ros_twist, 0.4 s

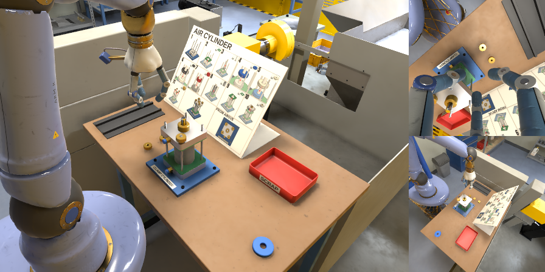R 406 175 207, 1 1 -100, 95 32 1, 41, tips 0 -29 146, 25 14 147, -25 14 147. Base. Camera 1 -407 646, 57 52 -64, 69 -72 3

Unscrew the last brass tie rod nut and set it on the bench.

twist: {linear: {x: -0.014, y: -0.145, z: 0.000}, angular: {x: -0.01, y: 0.01, z: -0.12}}
gripper: {position: 0.041}
thumb: {thumb_x: 0.000, thumb_y: 0.000, thumb_z: 0.000}
index: {index_x: 0.000, index_y: 0.000, index_z: 0.000}
middle: {middle_x: 0.000, middle_y: 0.000, middle_z: 0.000}
cmd_vel: {linear: {x: 0.000, y: 0.000}, angular: {z: 0.000}}
